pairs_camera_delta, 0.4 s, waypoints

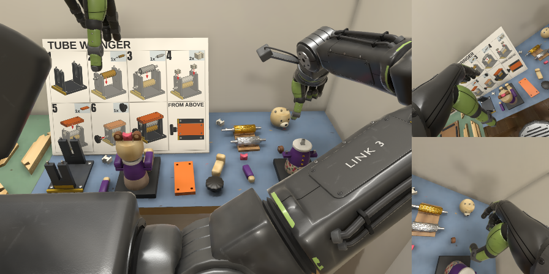R 225 -72 756, 0 79 62, 30 -59 75, 42, tips 15 8 117, 15 87 120, 6 43 74, -10 41 66, -21 39 60. L -159 -142 474, -1 78 62, 4 62 -78, 96, tips 15 12 123, 21 -106 124, 4 -106 125, -13 -107 122, -28 -104 102. Camera 546, 0 -78 -62

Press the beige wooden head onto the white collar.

R: position x=+0 y=-30 z=+72 rotation rx=+0.4 ry=+4.8 rz=+4.2 grip=+8 thumb thumb_x=+0 thumb_y=-6 thumb_z=+7 index index_x=+0 index_y=+6 index_z=+6 middle middle_x=+0 middle_y=+0 middle_z=+0 ring ring_x=+0 ring_y=+0 ring_z=-1 little little_x=+0 little_y=+0 little_z=+0 | L: position x=+0 y=+0 z=+1 rotation rx=+0.0 ry=+0.0 rz=-0.1
